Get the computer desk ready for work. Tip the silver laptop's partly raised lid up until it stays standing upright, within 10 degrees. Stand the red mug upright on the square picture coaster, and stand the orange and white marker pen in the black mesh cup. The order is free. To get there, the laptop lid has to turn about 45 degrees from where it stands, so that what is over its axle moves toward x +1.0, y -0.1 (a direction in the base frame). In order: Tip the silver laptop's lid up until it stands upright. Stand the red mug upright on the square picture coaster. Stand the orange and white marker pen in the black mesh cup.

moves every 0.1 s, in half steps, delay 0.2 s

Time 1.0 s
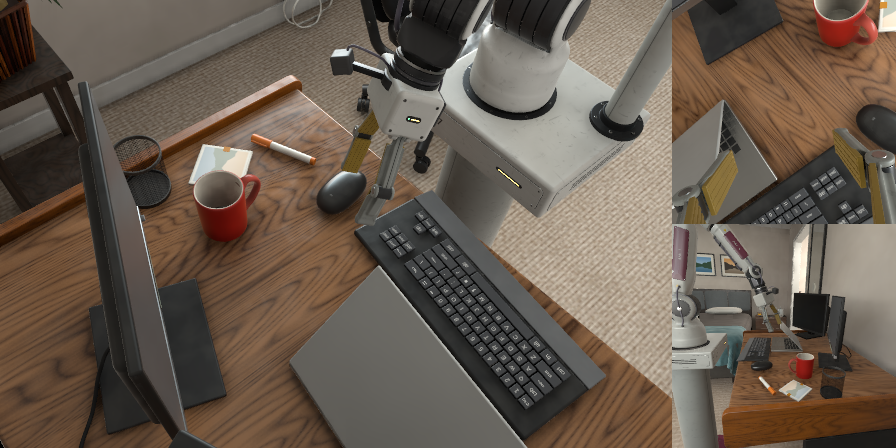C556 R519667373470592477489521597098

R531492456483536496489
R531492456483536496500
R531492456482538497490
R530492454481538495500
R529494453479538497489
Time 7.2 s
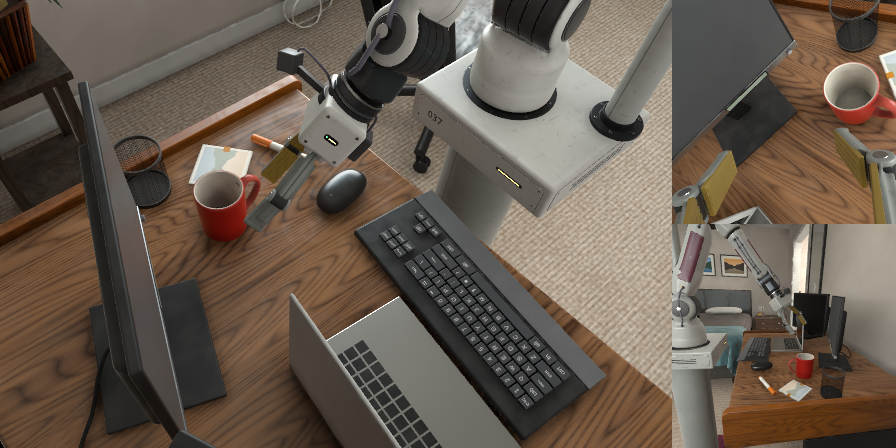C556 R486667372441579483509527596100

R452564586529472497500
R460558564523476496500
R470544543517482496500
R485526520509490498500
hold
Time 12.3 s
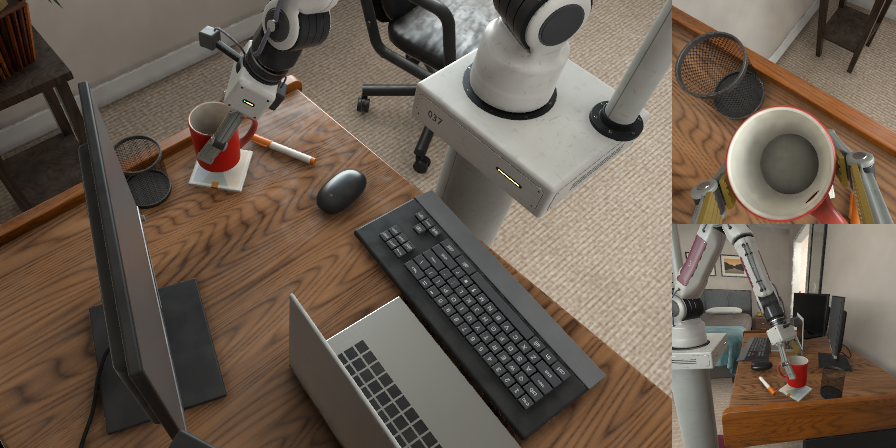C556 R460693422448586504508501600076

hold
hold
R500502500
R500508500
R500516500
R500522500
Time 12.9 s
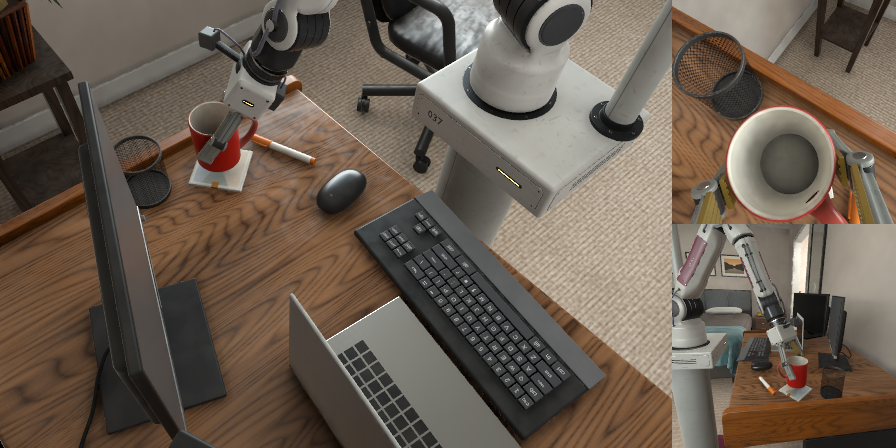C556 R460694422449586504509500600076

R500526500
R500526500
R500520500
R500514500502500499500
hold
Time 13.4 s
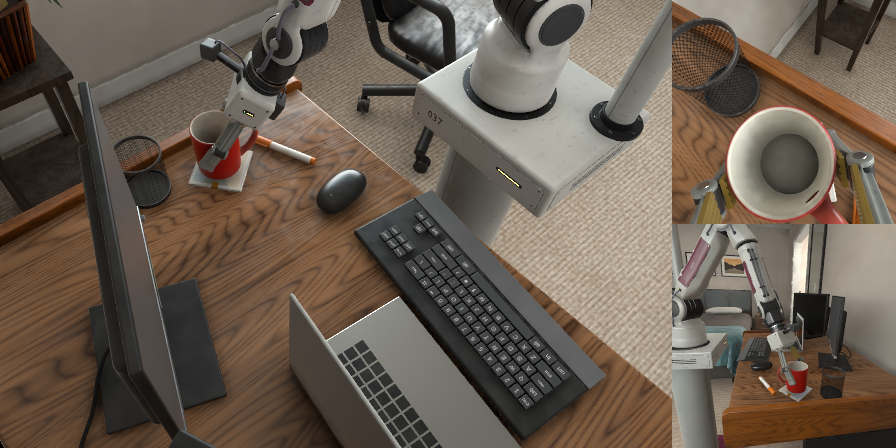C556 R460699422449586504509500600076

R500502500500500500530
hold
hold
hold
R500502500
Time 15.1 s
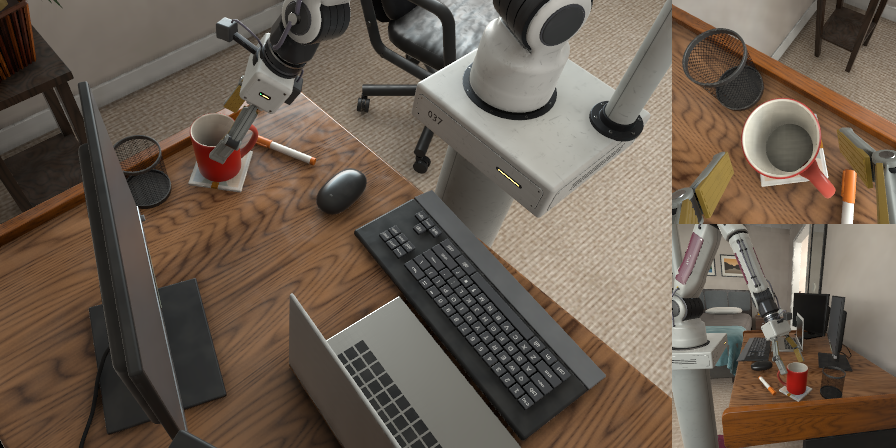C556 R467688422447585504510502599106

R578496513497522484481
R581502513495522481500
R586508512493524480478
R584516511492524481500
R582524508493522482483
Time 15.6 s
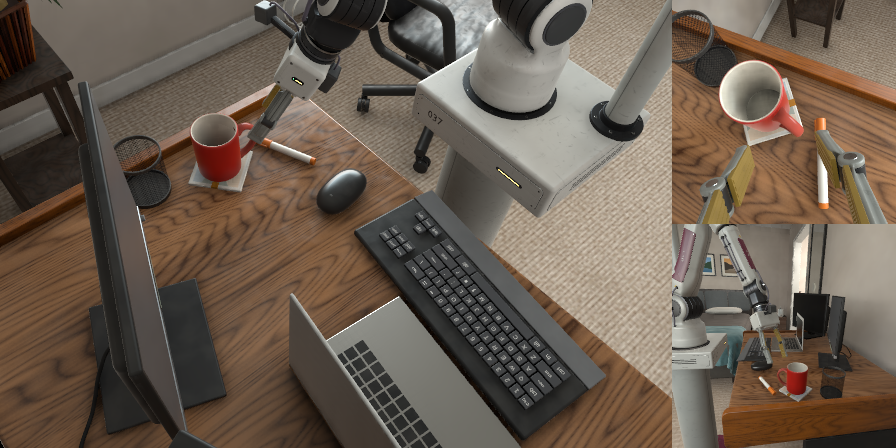C556 R485684424456589509527503596066

R569534508496516485500
R546542506
R528546503499502496500
R517546499
R507540499499500498500
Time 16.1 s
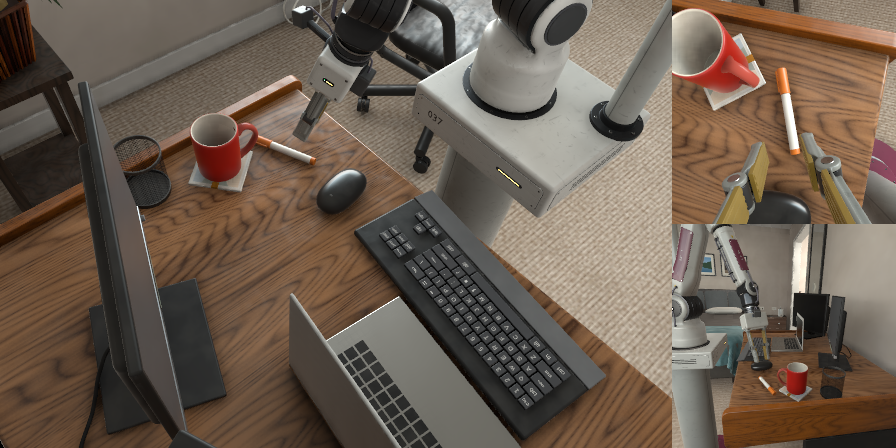C556 R501689426468594510541504591035

R502528499499500498503
R500512500499500498503
R500502500500500500503
R500500500500500500503
R500500500500500500496
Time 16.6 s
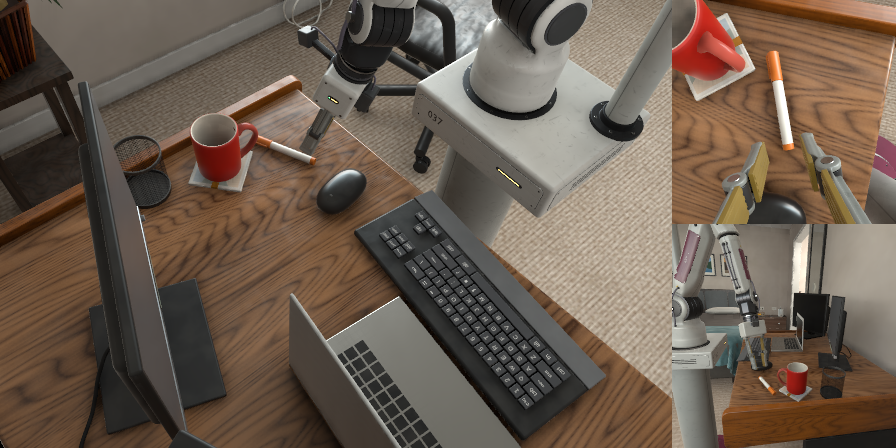C556 R503697426469595510541504591035

hold
hold
hold
hold
R498510501
R495522504500500497500
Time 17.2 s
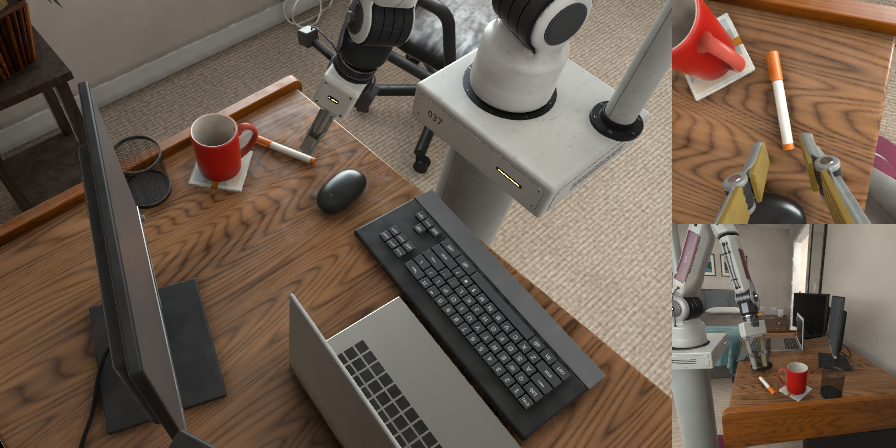C556 R503697426469595510541504591034

R491540505502502496500
R488550505502502493500
R490554503502502493500
R490546503
R494532502502500496500
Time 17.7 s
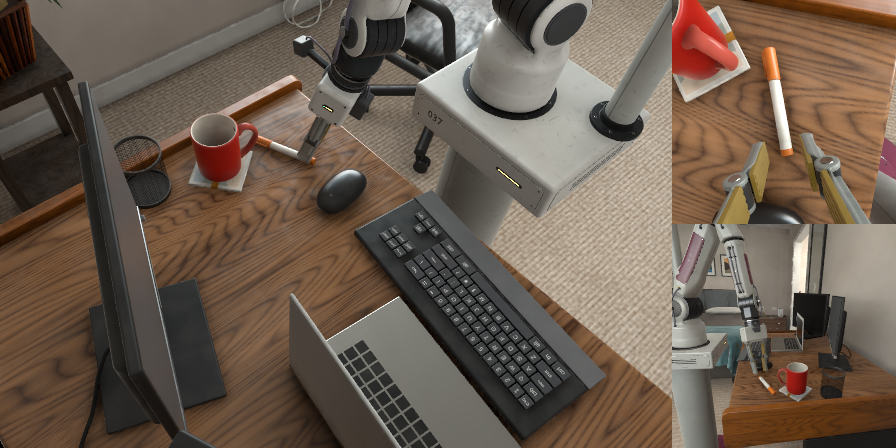C556 R502703427472595511542502591034

R494518502
hold
R500502500
hold
R500500500500500500466
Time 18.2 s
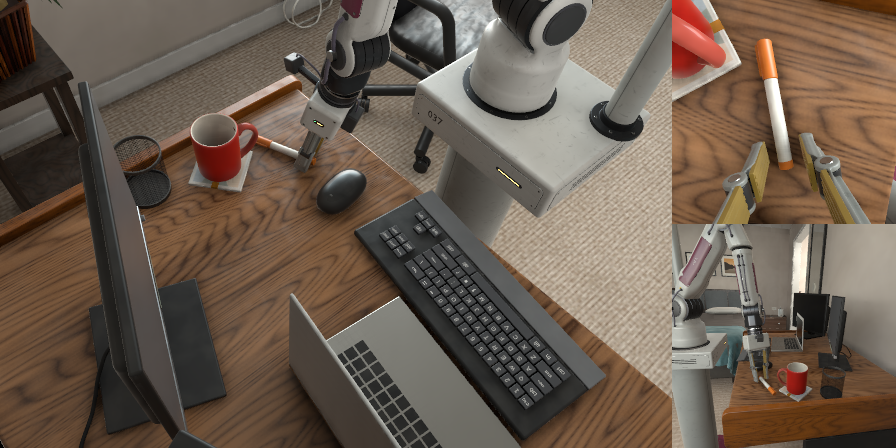C556 R500710427475596512542500591034

hold
hold
hold
hold
hold
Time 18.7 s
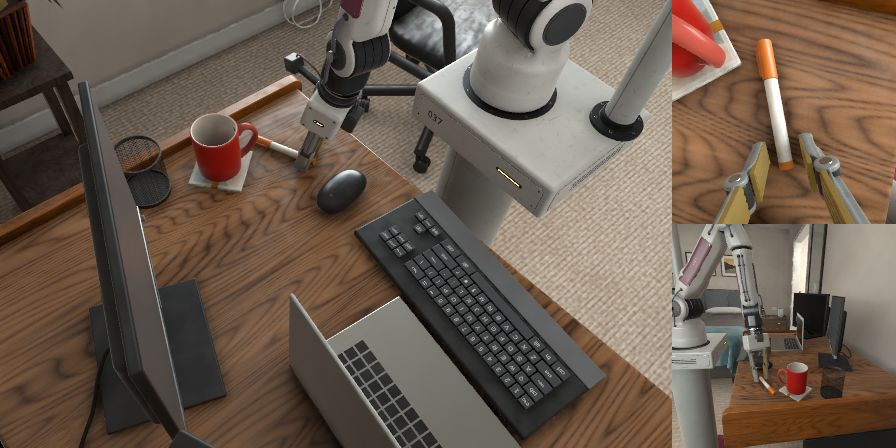C556 R500710427475596512542500591027

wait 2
R500490500498500501500
R500478500497504503500
R496454498491516508500
R492434496481532511500
R482418494467552514500
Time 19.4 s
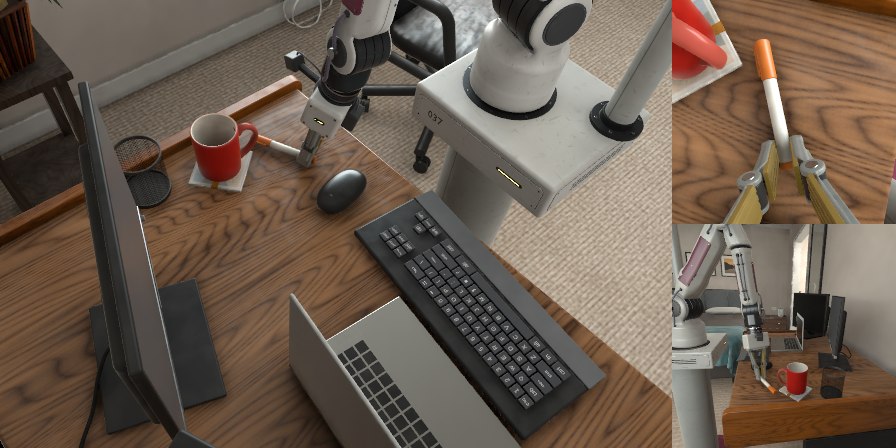C556 R500709427474596511542501591014

R472412492456566516500
R461414488452574517500
R452416486452574517500
R443420482446574516500
R437422480439572517500
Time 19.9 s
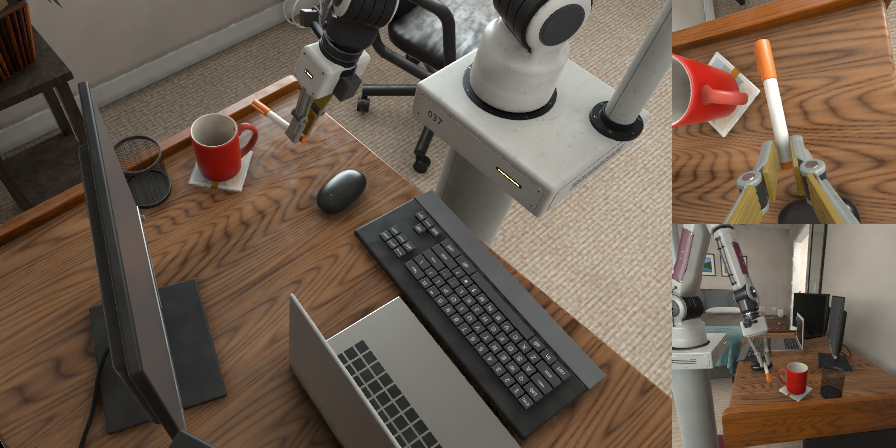C556 R496691426466594499573528562014

R429424481439568517500
R425428482444564518500
R422432481446560516500
R418434480446558516500
R412436479445558515500
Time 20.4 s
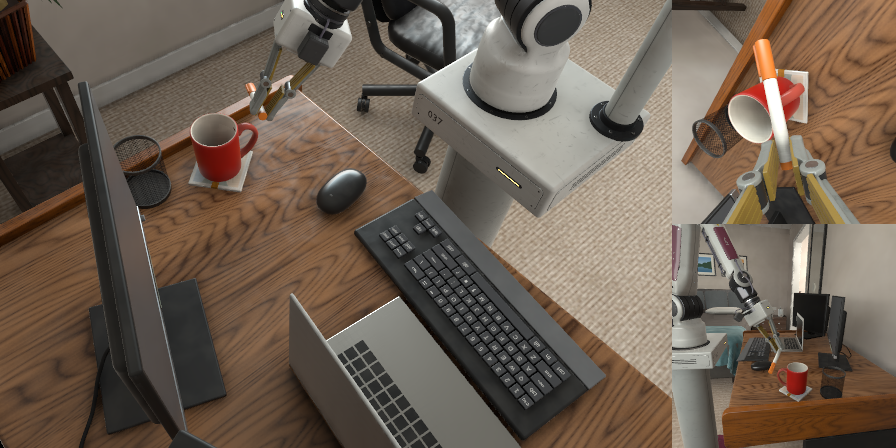C556 R481674421449584482586551497014

R415444479447554515500
R414448481447552515500
R414452481449550517500
R411456478450548515500
R410460476452548514500
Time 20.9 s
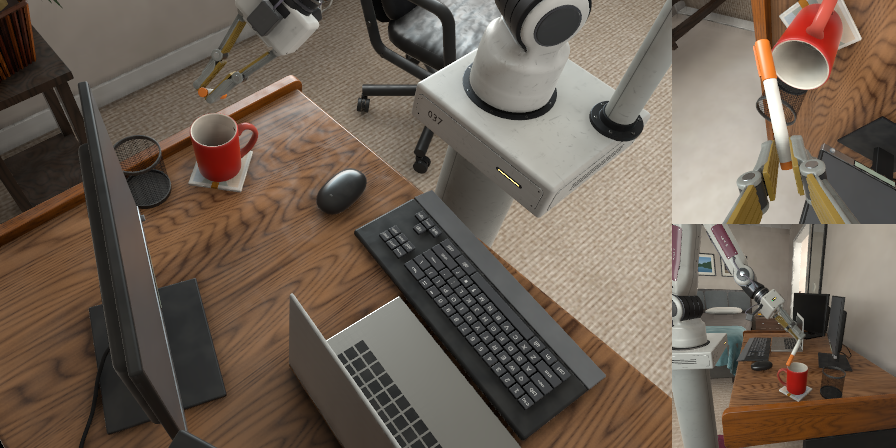C556 R462660416430568477565546440014

R406470477452548514500
R407482479453548513500
R411500480456548513500
R422516481461544509500
R444528486471536506500
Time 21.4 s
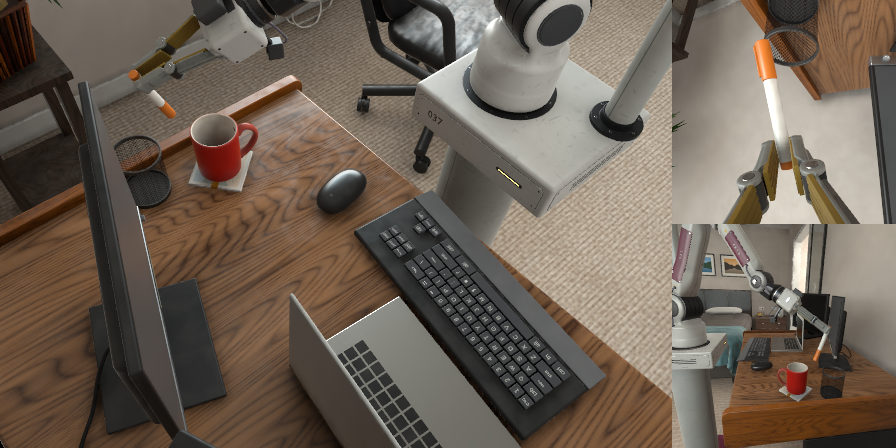C556 R441652411416552483531521407014

R468530493478526502500
R486522496
R494510499496506501500
hold
hold
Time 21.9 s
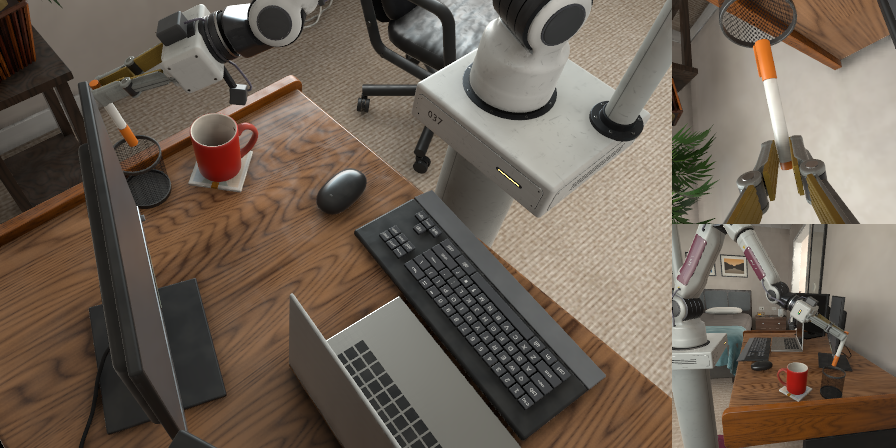C556 R429657409411546495505500400014

hold
R500514500
R500532500
R500560500502500499500
R500580500
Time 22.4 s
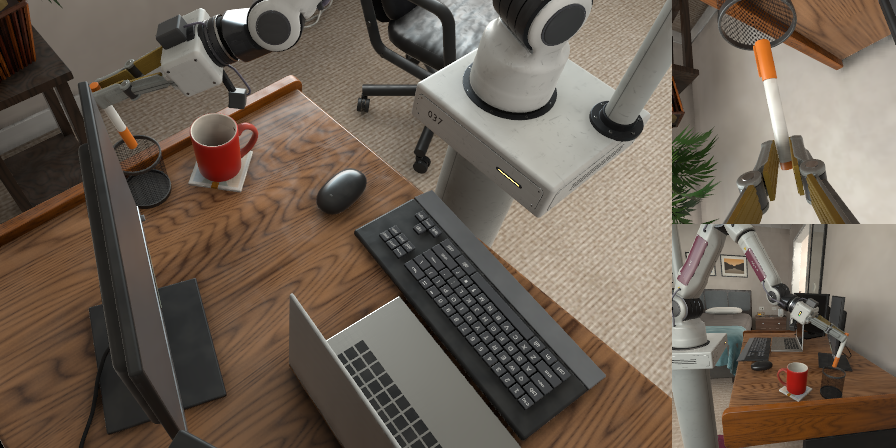C556 R429658409411546496504500400014

R499592498
R499592498
R499582498
R500570500
R500548500
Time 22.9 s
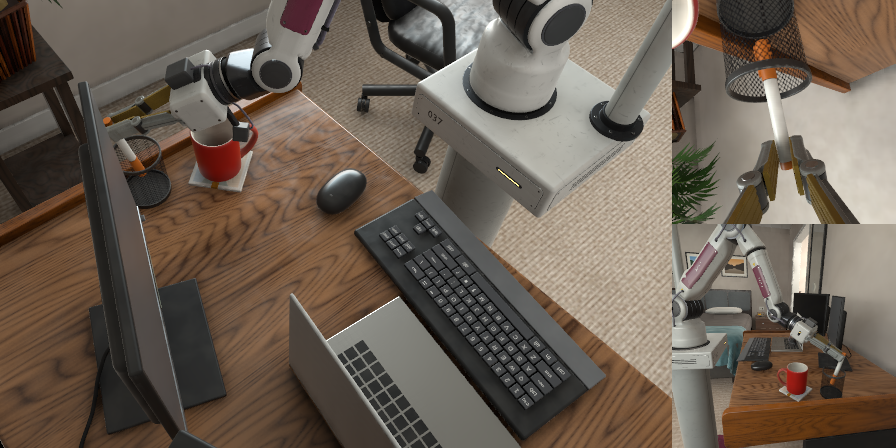C556 R429677409411546496504500400014

R500530500500502500500
R500514500
hold
hold
R500500500
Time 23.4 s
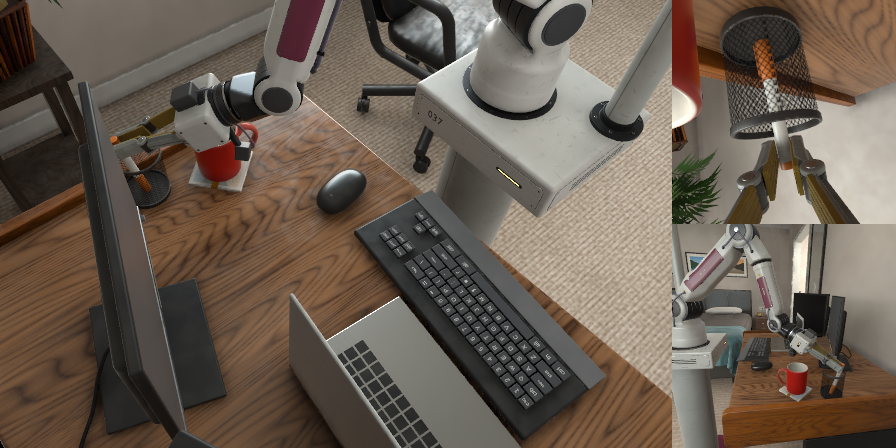C556 R428685409411546497504500400014

hold
hold
hold
R500500500500500500516
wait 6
R507494502
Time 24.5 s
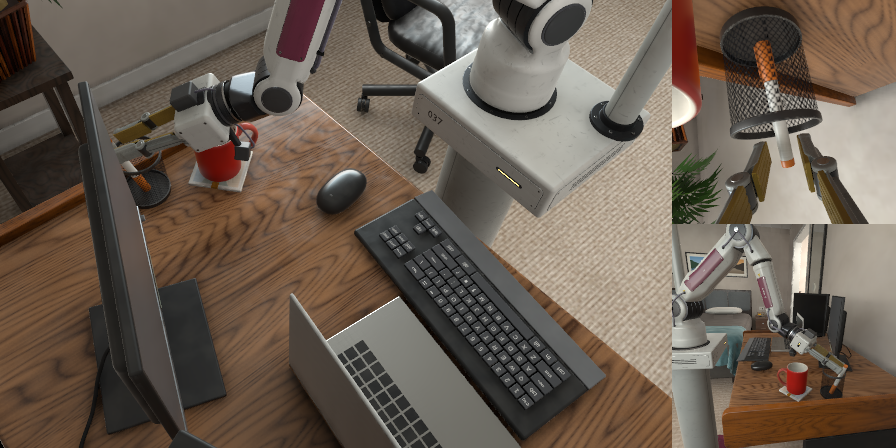C556 R428685409411546497504500400030

R515488503
R531470503
R541454502500500500512
R550436500
R552426501500498500540
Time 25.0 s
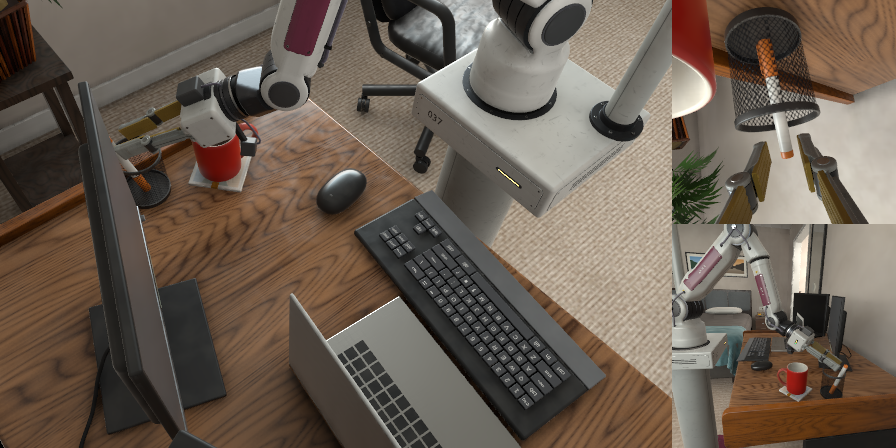C556 R432682409411546497504500400030

R551418502500498500540
R549418503498498501540
R543430501498500501540
R531448500498500501540
R516470500500500500532
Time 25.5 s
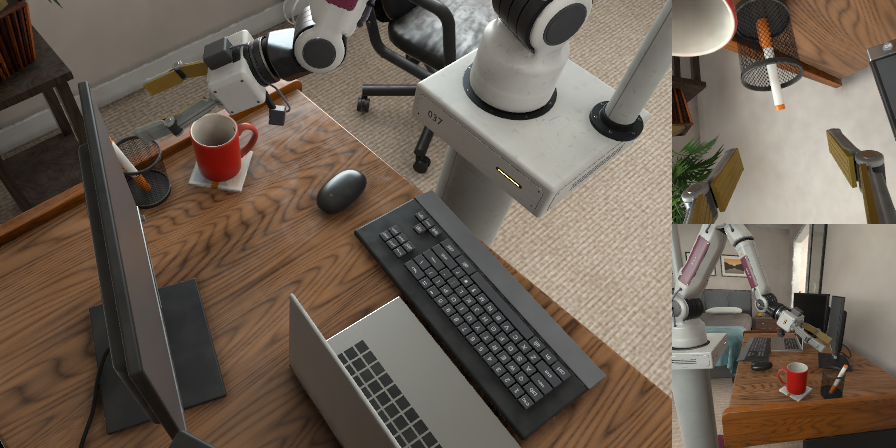C556 R444664409411545495505500400100

R507488502
hold
hold
hold
hold
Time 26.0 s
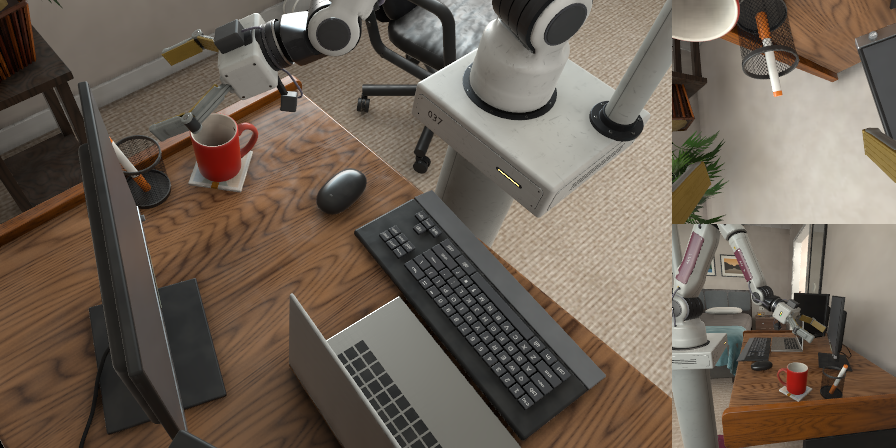C556 R447659410411545495505500400144

hold
hold
hold
hold
hold
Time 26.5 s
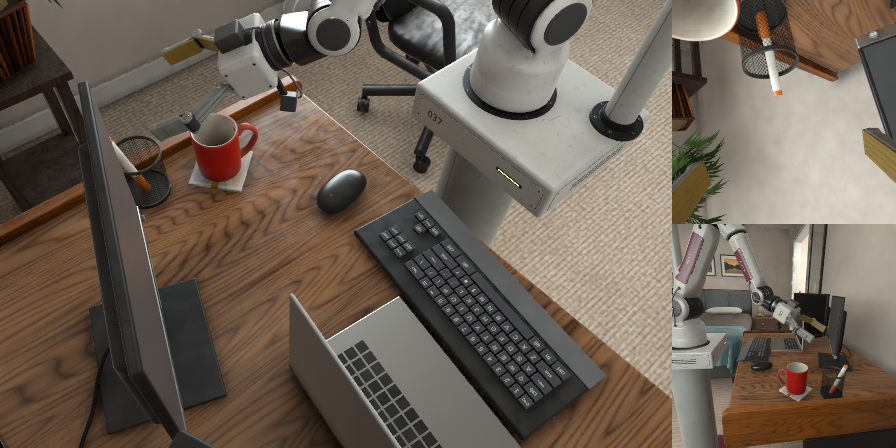C556 R447659410411545495505500400144

hold
hold
hold
hold
hold
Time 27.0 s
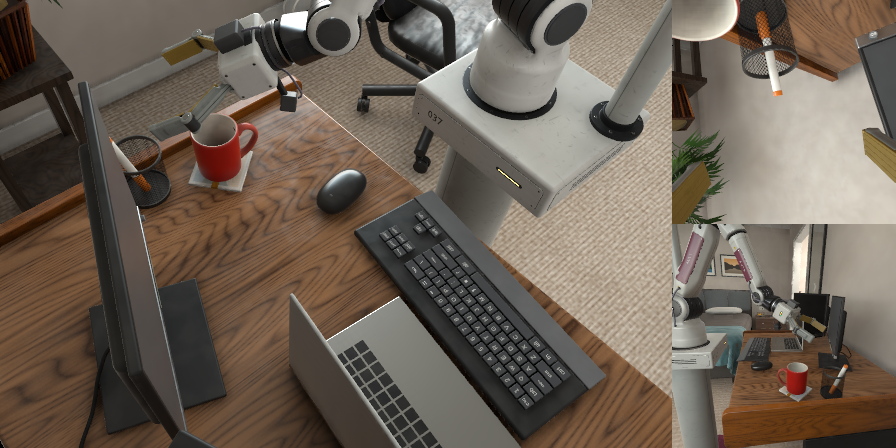C556 R447659410411545495505500400144

done
